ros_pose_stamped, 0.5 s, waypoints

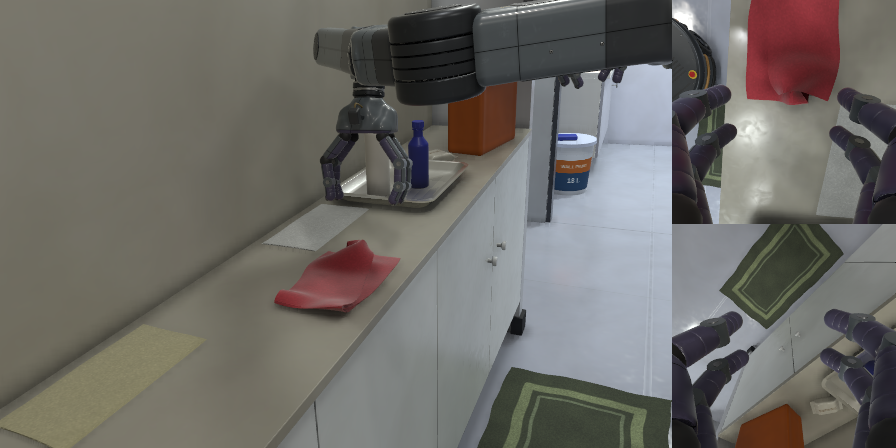R 644 -39 1124, 0 0 -100, 0 100 0, 79, tips 22 -49 176, 22 49 176, -22 49 176, -22 -49 176. L 560 528 972, -21 16 -96, 62 78 0, 104, tips 22 61 176, 22 -62 176, -22 -61 176, -22 61 176. Camera -434 884 1320, 89 -27 -36, -31 -95 -7
right_pose: {position: {x: 0.6441, y: -0.0393, z: 1.1236}, orientation: {x: 0.000, y: -1.000, z: 0.000, w: 0.000}}
right_gripper: {position: 0.0793}
right_thumb: {thumb_x: 0.0221, thumb_y: -0.0494, thumb_z: 0.1759}
right_index: {index_x: 0.0221, index_y: 0.0491, index_z: 0.1758}
right_middle: {middle_x: -0.0221, middle_y: 0.0491, middle_z: 0.1758}
right_ring: {ring_x: -0.0221, ring_y: -0.0491, ring_z: 0.1758}
left_pose: {position: {x: 0.5602, y: 0.5282, z: 0.9720}, orientation: {x: -0.327, y: -0.936, z: -0.044, w: 0.125}}
left_gripper: {position: 0.1037}
left_thumb: {thumb_x: 0.0223, thumb_y: 0.0613, thumb_z: 0.1758}
left_index: {index_x: 0.0221, index_y: -0.0616, index_z: 0.1758}
left_middle: {middle_x: -0.0221, middle_y: -0.0613, middle_z: 0.1761}
left_ring: {ring_x: -0.0221, ring_y: 0.0610, ring_z: 0.1763}

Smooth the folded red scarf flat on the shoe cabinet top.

right_pose: {position: {x: 0.6439, y: -0.0393, z: 1.1237}, orientation: {x: 0.000, y: -1.000, z: 0.000, w: 0.000}}
right_gripper: {position: 0.0799}
right_thumb: {thumb_x: 0.0221, thumb_y: -0.0497, thumb_z: 0.1759}
right_index: {index_x: 0.0221, index_y: 0.0496, index_z: 0.1755}
right_middle: {middle_x: -0.0221, middle_y: 0.0496, middle_z: 0.1755}
right_ring: {ring_x: -0.0221, ring_y: -0.0496, ring_z: 0.1755}
left_pose: {position: {x: 0.5421, y: 0.5784, z: 0.9435}, orientation: {x: -0.316, y: -0.936, z: -0.119, w: 0.098}}
left_gripper: {position: 0.1035}
left_index: {index_x: 0.0221, index_y: -0.0616, index_z: 0.1764}
left_middle: {middle_x: -0.0221, middle_y: -0.0620, middle_z: 0.1762}
left_ring: {ring_x: -0.0221, ring_y: 0.0605, ring_z: 0.1766}
